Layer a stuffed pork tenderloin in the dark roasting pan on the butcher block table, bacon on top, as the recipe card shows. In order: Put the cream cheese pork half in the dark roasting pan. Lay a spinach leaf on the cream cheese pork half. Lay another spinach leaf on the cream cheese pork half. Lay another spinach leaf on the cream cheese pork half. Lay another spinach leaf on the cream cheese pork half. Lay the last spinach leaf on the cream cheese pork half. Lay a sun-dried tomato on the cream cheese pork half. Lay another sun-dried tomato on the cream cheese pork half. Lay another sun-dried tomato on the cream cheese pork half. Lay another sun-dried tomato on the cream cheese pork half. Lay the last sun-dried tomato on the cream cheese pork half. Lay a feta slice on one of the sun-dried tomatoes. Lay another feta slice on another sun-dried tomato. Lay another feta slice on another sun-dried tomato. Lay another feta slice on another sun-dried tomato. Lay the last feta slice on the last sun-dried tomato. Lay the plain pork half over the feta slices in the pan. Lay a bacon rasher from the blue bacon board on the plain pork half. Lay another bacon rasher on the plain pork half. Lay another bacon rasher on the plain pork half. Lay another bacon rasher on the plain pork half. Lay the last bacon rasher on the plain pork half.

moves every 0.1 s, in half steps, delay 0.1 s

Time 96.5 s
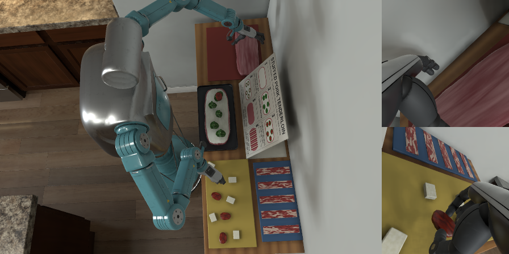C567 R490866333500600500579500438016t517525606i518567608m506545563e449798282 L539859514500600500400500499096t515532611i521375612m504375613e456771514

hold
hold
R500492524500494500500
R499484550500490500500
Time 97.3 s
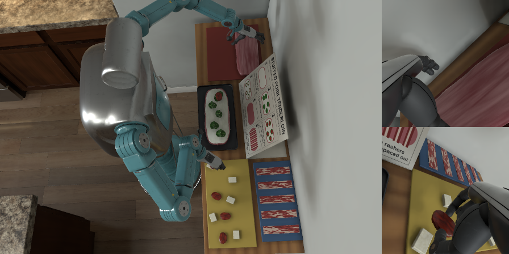C567 R490861350500600500586500449016t517525606i518567608m506545563e454804290 L539859514500600500400500499096t515532611i521375612m504375613e456771514

R500486612500476500500e537536585
R500492612500476500500e533530587
R500498612500476500500e529526590
R500500614502476500500e527520590
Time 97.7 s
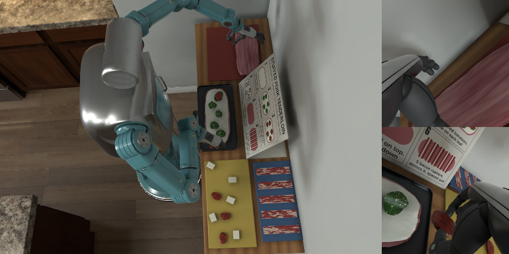C567 R490859377500600499594500467016t517525606i518567608m506545563e463813313 L539859514500600500400500499096t515532611i521375612m504375613e456771514

R500500614502476500500e523512590
R498500612500476500500e519506592
R498500614500476500500e517502592
R498502614502476500500e513498592
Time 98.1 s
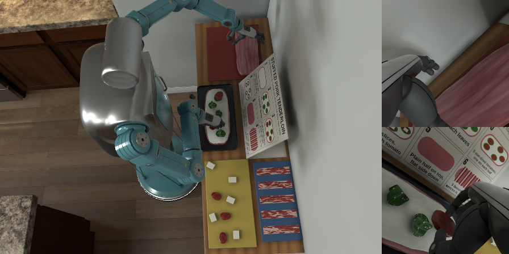C567 R490859401500600499599500484016t517525606i518567608m506545563e468815333 L539859514500600500400500499096t515532611i521375612m504375613e456771514

R500500614502476500500e509492590
R500502610502478500500e505488586
R499518590502482500500
R499536564502488500500
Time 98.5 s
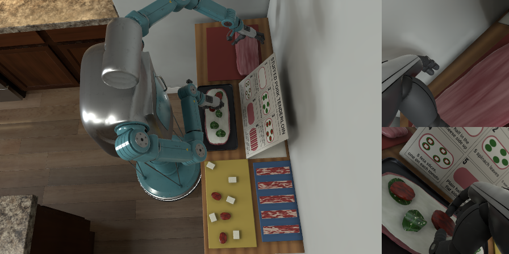C567 R490861424500600499600500499016t517525606i518567608m506545563e469813351 L539859514500600500400500499096t515532611i521375612m504375613e456771514

R501544534502494500500
R502544512
R500534500
R498522498
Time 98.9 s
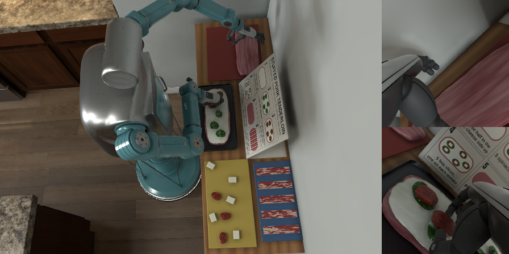C567 R490869429500600500600500502016t517525606i518567608m506545563e466814355 L539859514500600500400500499096t515532611i521375612m504375613e456771514

R500510498
hold
hold
R500500500t500505498i501493497
hold
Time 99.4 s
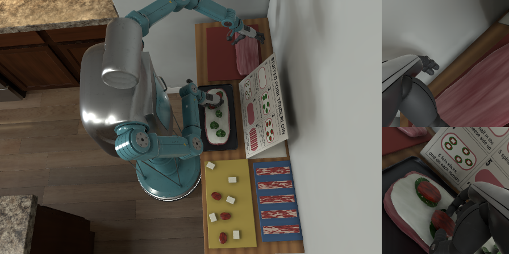C567 R490871428500600500600500502016t517525606i518567608m506545563e465814355 L539859514500600500400500499096t515532611i521375612m504375613e456771514

Rt500502499i500496498m500500502
Rt499497500i499503500m500500506
Rt499494501i499508500m500497509
Rt499494501i499508500m500499508
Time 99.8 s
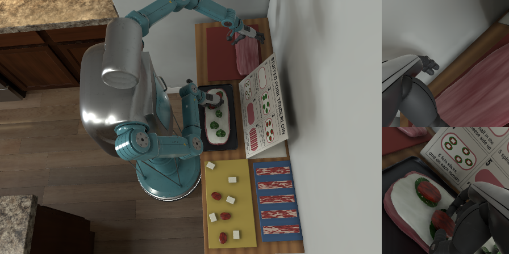C567 R490871428500600500600500502019t517523607i517569608m506544567e465814355 L539859514500600500400500499096t515532611i521375612m504375613e456771514

Rt500495500m500500506
Rt500498499i500502500
hold
hold
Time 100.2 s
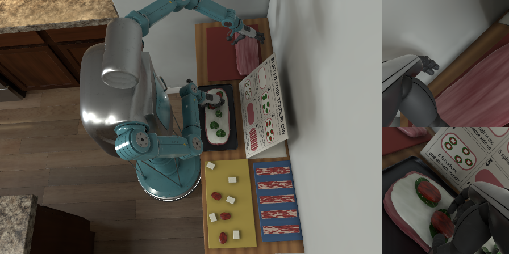C567 R490871428500600500600500502027t516518607i516576608m506544574e465814355 L539859514500600500400500499096t515532611i521375612m504375613e456771514

hold
R500496500
R500480500
R500462496
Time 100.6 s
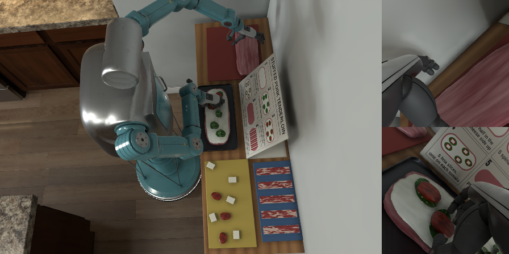C567 R490869428500600500600500502027t516518606i516576608m506544575e466814354 L539859514500600500400500499096t515532611i521375612m504375613e456771514

R500454474500506500500e516492478
R503458444500514500500e517496460
R507476416500524500500e509506440
R510492398498530500500e499512428
